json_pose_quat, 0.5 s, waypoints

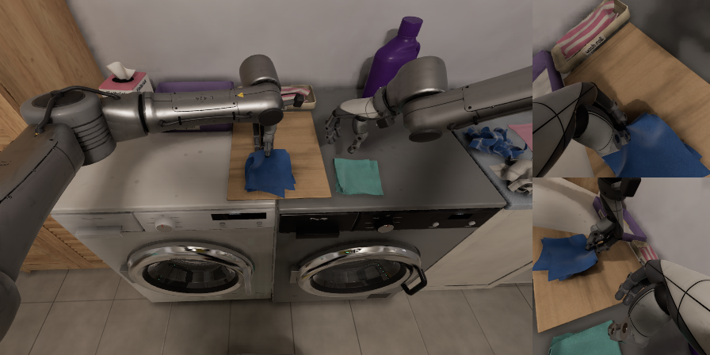R 640 -197 103, 0 0 -100, 73 68 0, 39, tips 14 23 134, 25 78 135, 6 79 135, -11 79 132. L 665 -3 49, -38 0 -93, -93 0 38, 0, tips 18 -46 132, 25 -62 135, 6 -62 135, -11 -58 131. Base. Head 0 49. Camera 135 -1 551, 66 0 -76, 0 -100 0
{"right": {"position": [0.640, -0.197, 0.103], "rotation": [0.000, -0.400, -0.917, -0.003], "gripper": 0.039, "thumb": [0.014, 0.023, 0.134], "index": [0.025, 0.078, 0.135], "middle": [0.006, 0.079, 0.135], "ring": [-0.011, 0.079, 0.132]}, "left": {"position": [0.665, -0.003, 0.049], "rotation": [0.135, 0.694, -0.695, -0.136], "gripper": 0.000, "thumb": [0.018, -0.046, 0.132], "index": [0.025, -0.062, 0.135], "middle": [0.006, -0.062, 0.135], "ring": [-0.011, -0.058, 0.131]}, "base": [0.000, 0.000, 0.000], "head": [0.000, 0.851]}

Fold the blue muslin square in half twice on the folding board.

{"left": {"position": [0.697, -0.003, 0.044], "rotation": [0.133, 0.695, -0.694, -0.133], "thumb": [0.019, -0.059, 0.127], "index": [0.023, -0.051, 0.131], "middle": [0.006, -0.058, 0.133]}}
